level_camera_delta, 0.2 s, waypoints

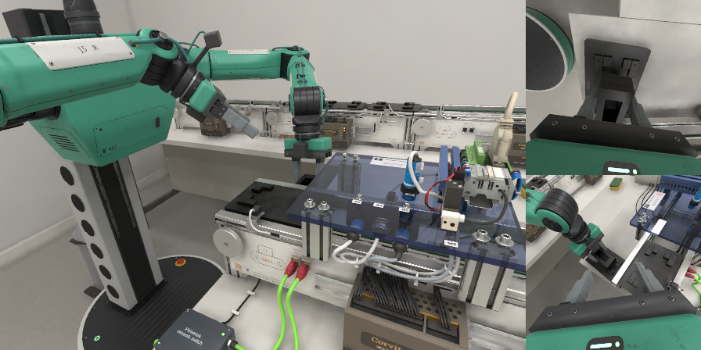R -45 156 578, 72 68 16, 23 0 -97, 76. L 90 351 678, -2 98 -21, 81 -11 -57, 50. Camera 426, -3 42 91, 100 8 0

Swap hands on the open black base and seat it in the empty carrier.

R500500500500501500500 L503509501501501500490
